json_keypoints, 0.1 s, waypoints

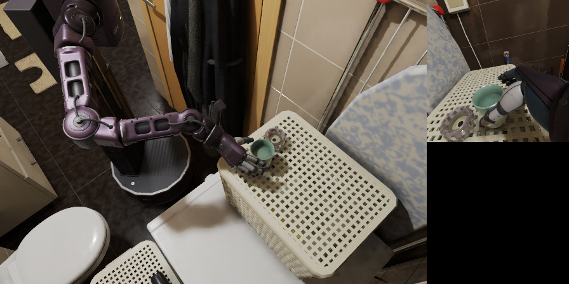R 601 -451 325, 79 23 -57, 37 -92 14, 81, tips 13 -10 103, 18 89 104, 3 90 105, -11 90 102, -24 88 86. Camera 536 -828 1011, -7 51 -86, 100 7 -4
{"arm": {"points": [506.3, -478.8, 393.1, 581.9, -404.6, 317.5, 619.6, -496.8, 331.6], "thumb": [12.5, -10.4, 103.3], "index": [17.7, 89.0, 104.3], "middle": [3.3, 89.6, 105.3], "ring": [-10.5, 89.9, 102.2], "little": [-23.7, 87.8, 85.8]}}

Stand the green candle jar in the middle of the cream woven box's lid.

{"arm": {"points": [523.1, -471.6, 380.3, 599.2, -398.5, 304.9, 636.0, -489.0, 318.9], "thumb": [12.6, -3.6, 105.2], "index": [17.7, 83.8, 105.7], "middle": [3.3, 85.2, 105.3], "ring": [-10.5, 85.9, 102.2], "little": [-23.7, 84.9, 86.8]}}
